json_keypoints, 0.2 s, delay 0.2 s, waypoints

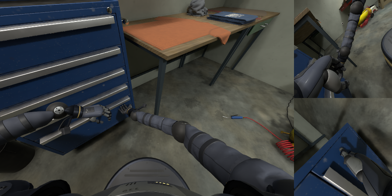R 635 203 383, 72 67 19, 16 11 -98, 0, tips 64 96 80, 24 80 104, 5 81 108, -13 77 104, -32 99 105. L 412 248 487, 9 -18 -98, -41 89 -20, 29, tips 15 -25 124, 21 -69 125, 4 -69 125, -12 -69 122, -27 -72 109. Base. Head 0 49. Camera 128 0 1008, 66 0 -75, 0 -100 0
{"right": {"points": [548.2, 122.9, 359.5, 633.0, 201.7, 392.6, 636.2, 204.0, 372.9], "thumb": [64.4, 95.9, 79.5], "index": [23.7, 80.1, 103.5], "middle": [4.7, 80.8, 108.4], "ring": [-13.3, 76.5, 103.6], "little": [-32.1, 98.8, 105.2]}, "left": {"points": [401.6, 269.4, 604.4, 402.0, 269.3, 482.0, 422.1, 226.1, 491.7], "thumb": [14.8, -25.0, 124.2], "index": [21.3, -68.6, 125.1], "middle": [4.1, -68.8, 125.4], "ring": [-12.1, -69.2, 121.6], "little": [-27.3, -71.6, 108.8]}, "base": [0.0, 0.0, 0.000], "head": [0.001, 0.849]}

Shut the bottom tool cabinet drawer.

{"right": {"points": [552.6, 126.5, 360.7, 637.7, 204.6, 394.8, 641.1, 206.9, 375.2], "thumb": [64.6, 95.7, 79.7], "index": [23.9, 80.6, 103.2], "middle": [4.8, 83.3, 110.2], "ring": [-13.4, 76.5, 103.6], "little": [-32.2, 98.7, 105.2]}, "left": {"points": [401.5, 269.8, 603.6, 401.8, 269.7, 481.1, 422.2, 226.4, 491.0], "thumb": [14.7, -24.7, 124.2], "index": [21.3, -68.5, 125.1], "middle": [4.2, -68.7, 125.3], "ring": [-12.1, -69.3, 121.6], "little": [-27.2, -71.7, 108.8]}, "base": [0.1, 0.0, 0.000], "head": [0.001, 0.848]}
